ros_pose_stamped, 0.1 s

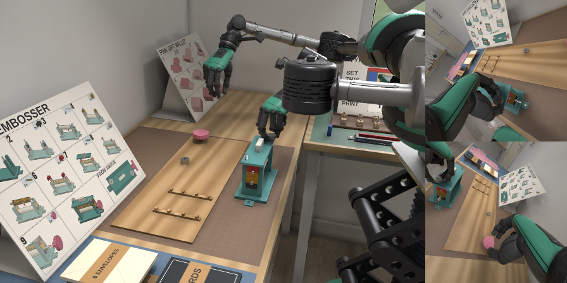R 552 -340 913, 0 1 -100, 50 87 1, 28, tips 15 25 124, 23 69 126, 6 68 126, -10 40 66, -21 39 60. L 393 -134 863, 0 1 -100, -79 -61 0, 19, tips 15 -30 124, 24 -64 125, 6 -64 125, -10 -40 64, -21 -39 57. Base. Camera 459 859 1295, 9 -90 -42, -99 -10 1
right_pose: {position: {x: 0.5520, y: -0.3404, z: 0.9132}, orientation: {x: -0.258, y: -0.966, z: -0.004, w: 0.001}}
right_gripper: {position: 0.0284}
right_thumb: {thumb_x: 0.0152, thumb_y: 0.0250, thumb_z: 0.1243}
right_index: {index_x: 0.0232, index_y: 0.0685, index_z: 0.1256}
right_middle: {middle_x: 0.0061, middle_y: 0.0681, middle_z: 0.1256}
right_ring: {ring_x: -0.0099, ring_y: 0.0400, ring_z: 0.0662}
right_little: {little_x: -0.0208, little_y: 0.0388, little_z: 0.0598}
left_pose: {position: {x: 0.3930, y: -0.1337, z: 0.8631}, orientation: {x: -0.897, y: 0.443, z: 0.002, w: 0.003}}
left_gripper: {position: 0.0193}
left_thumb: {thumb_x: 0.0152, thumb_y: -0.0296, thumb_z: 0.1240}
left_index: {index_x: 0.0238, index_y: -0.0642, index_z: 0.1250}
left_middle: {middle_x: 0.0059, middle_y: -0.0637, middle_z: 0.1252}
left_ring: {ring_x: -0.0097, ring_y: -0.0400, ring_z: 0.0639}
left_little: {little_x: -0.0212, little_y: -0.0393, little_z: 0.0574}
base: {forward: 0.0000, left: 0.0000, turn_left: 0.000}

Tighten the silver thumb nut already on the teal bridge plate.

right_pose: {position: {x: 0.5521, y: -0.3403, z: 0.9132}, orientation: {x: -0.258, y: -0.966, z: -0.004, w: 0.001}}
right_gripper: {position: 0.0283}
right_thumb: {thumb_x: 0.0144, thumb_y: 0.0244, thumb_z: 0.1243}
right_index: {index_x: 0.0232, index_y: 0.0686, index_z: 0.1255}
right_middle: {middle_x: 0.0060, middle_y: 0.0682, middle_z: 0.1256}
right_ring: {ring_x: -0.0099, ring_y: 0.0400, ring_z: 0.0656}
right_little: {little_x: -0.0207, little_y: 0.0387, little_z: 0.0598}
left_pose: {position: {x: 0.3936, y: -0.1334, z: 0.8628}, orientation: {x: -0.796, y: 0.606, z: 0.000, w: 0.001}}
left_gripper: {position: 0.0043}
left_thumb: {thumb_x: 0.0162, thumb_y: -0.0410, thumb_z: 0.1206}
left_index: {index_x: 0.0227, index_y: -0.0588, index_z: 0.1235}
left_middle: {middle_x: 0.0059, middle_y: -0.0582, middle_z: 0.1227}
left_ring: {ring_x: -0.0097, ring_y: -0.0400, ring_z: 0.0610}
left_little: {little_x: -0.0211, little_y: -0.0392, little_z: 0.0562}
